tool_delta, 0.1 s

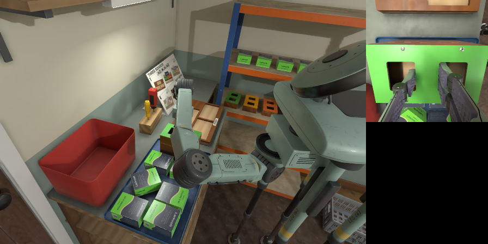R 30 635 754, 0 100 0, 94 0 -34, 35. Base. Camera 788, 4 60 80, 100 -6 0

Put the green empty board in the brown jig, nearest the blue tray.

R514503483500500511465 B500500500
